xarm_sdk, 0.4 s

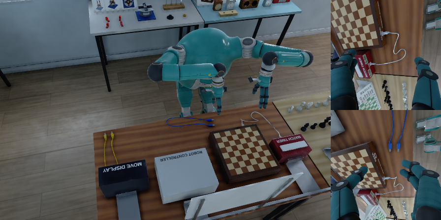R 429 -81 187, 18 10 -98, -96 22 -16, 74, tips 0 -51 146, 12 42 147, -12 40 147. L 449 150 216, 29 -7 -95, -93 23 -30, 126, tips 0 75 145, 12 -74 147, -12 -74 146. Base. Camera 1158 -575 1178, -60 16 -78, 23 97 2
right.set_servo_cartesian([428.7, -81.0, 187.3, -170.8, 7.7, -101.8])
right.set_gripper_position(502)
right.move_thumb(0.0, -50.6, 145.6)
right.move_index(11.5, 42.0, 147.0)
right.move_middle(-11.5, 39.9, 146.7)
left.set_servo_cartesian([448.6, 150.4, 215.8, -162.7, 0.0, -104.1])
left.set_gripper_position(850)
left.move_thumb(0.0, 75.2, 145.1)
left.move_index(11.5, -74.1, 146.7)
left.move_middle(-11.5, -74.3, 146.4)
base.move(0.0, 0.0, 0.0)

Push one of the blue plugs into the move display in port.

right.set_servo_cartesian([430.5, -80.5, 160.4, -174.6, 6.3, -102.2])
right.set_gripper_position(296)
right.move_thumb(0.0, -36.2, 145.6)
right.move_index(11.5, 23.1, 147.0)
right.move_middle(-11.5, 21.1, 146.7)
left.set_servo_cartesian([448.7, 150.3, 215.6, -162.7, 0.0, -104.1])
left.move_thumb(0.0, 74.7, 145.4)
left.move_index(11.5, -74.2, 146.1)
left.move_middle(-11.5, -74.0, 146.2)
base.move(0.1, 0.0, 0.0)
